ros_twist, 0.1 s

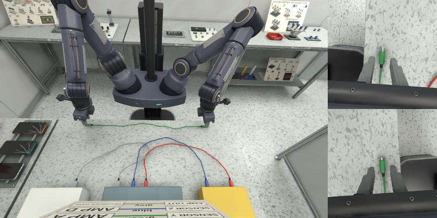R 344 -312 850, 0 -21 -98, -100 -1 0, 29. L 337 311 849, 0 21 -98, 100 1 0, 29. Base. Camera 778 56 1490, -63 4 -77, 0 100 5

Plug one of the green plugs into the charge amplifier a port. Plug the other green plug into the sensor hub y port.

right_twist: {linear: {x: 0.001, y: 0.000, z: -0.093}, angular: {x: 0.00, y: 0.00, z: 0.00}}
right_gripper: {position: 0.029}
left_twist: {linear: {x: -0.002, y: 0.000, z: -0.094}, angular: {x: 0.00, y: 0.00, z: 0.00}}
left_gripper: {position: 0.029}
cmd_vel: {linear: {x: 0.000, y: 0.000}, angular: {z: 0.00}}
